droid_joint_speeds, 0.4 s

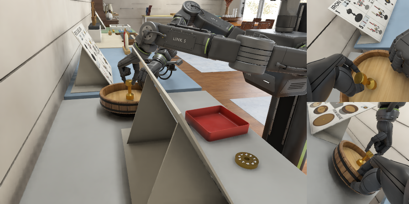R joints -56 145 43 108 42 -14 78, 578 -72 52, 25 20 -95, 74 60 32, 6, tips 13 29 104, 17 47 106, 4 48 105, -11 50 103, -24 57 92. L joints 100 13 -91 60 89 -60 15, 663 -10 108, 0 0 -100, -82 57 0, 12, tips 7 -23 104, 14 -57 105, 6 -38 53, -8 -36 47, -18 -35 42. Torso joints 539. Base. Camera 758 753 366, -22 -89 -41, -97 23 1

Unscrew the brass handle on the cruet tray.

[0.00, 0.00, 0.00, 0.00, 0.00, 0.00, 0.00, 1.00, 0.000, 0.000, 0.000, 0.000, 0.000, 0.000, 0.000, 0.000, 0.000, 0.000, 0.000, 0.000, 0.000, 0.000, 0.000, 0.06, -0.01, -0.10, 0.08, -0.16, -0.03, 0.43, 1.00, 0.003, -0.003, -0.002, 0.000, 0.000, 0.000, 0.000, 0.000, 0.000, 0.000, 0.000, 0.000, 0.000, 0.000, 0.000, 0.000, 0.000, 0.000, 0.000]
